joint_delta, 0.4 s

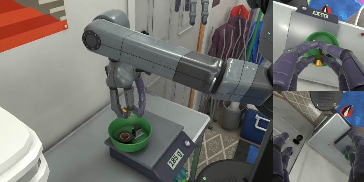R joints -5 138 28 119 -40 80 130, 427 -154 383, 0 0 -100, 0 100 0, 151, tips 22 -87 176, 22 87 176, -22 87 176, -22 -87 176. L joints 77 25 -64 61 -111 114 90, 692 140 178, -19 12 -98, 51 86 0, 0, tips 22 6 175, 22 -8 175, -22 -16 175, -22 16 175. Torso joints 752. Camera 780 714 636, -14 -82 -55, -99 17 0

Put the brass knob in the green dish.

R498497496500496499497500 L506581428582569487504500t500489495i500517492m500517492r500482492 T502
